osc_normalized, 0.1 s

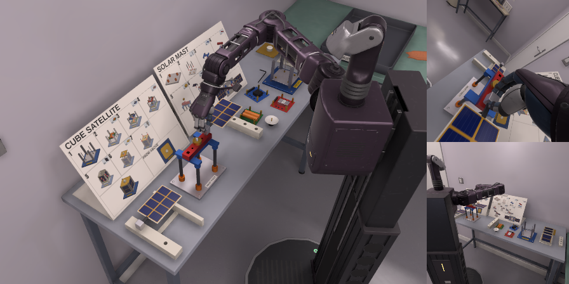R 430 -154 209, -2 -5 -100, 51 86 -5, 15, tips 13 25 104, 20 53 105, 6 52 105, -9 35 47, -18 35 43. Base. Camera 347 788 1099, 4 -70 -71, -100 -6 0

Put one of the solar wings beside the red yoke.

[0.000, 0.001, -0.014, 0.000, 0.000, 0.000, 1.00, 0.000, 0.000, 0.000, 0.000, 0.000, 0.000, 0.000, 0.000, 0.000, 0.000, 0.000, 0.000, 0.000, 0.000, 0.000, 0.000, 0.000, 0.000]
